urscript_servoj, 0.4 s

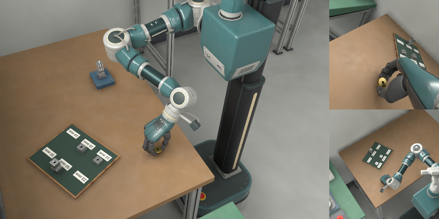R joints 81 4 -101 114 -138 96 -70, 403 149 18, 0 0 -100, 100 4 0, 21, tips 15 27 124, 24 63 125, 6 63 124, -10 40 64, -21 40 58. Torso joints 671. Base. Camera 720 776 975, -33 -60 -73, -89 47 1
servoj([1.4185, 0.0740, -1.7619, 1.9972, -2.4036, 1.6783, -1.2268])
rq_move(200)
set_thumb([0.015, 0.027, 0.124])
set_index([0.024, 0.063, 0.125])
set_middle([0.006, 0.063, 0.124])
set_ring([-0.010, 0.040, 0.064])
set_little([-0.021, 0.040, 0.058])
set_torso([0.671])
set_base([0.000, 0.000, 0.0000])

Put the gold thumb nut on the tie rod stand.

servoj([1.4342, 0.0811, -1.7446, 2.0097, -2.3838, 1.6874, -1.2332])
rq_move(240)
set_thumb([0.017, 0.042, 0.120])
set_index([0.023, 0.055, 0.123])
set_middle([0.006, 0.057, 0.122])
set_ring([-0.010, 0.040, 0.059])
set_little([-0.020, 0.040, 0.055])
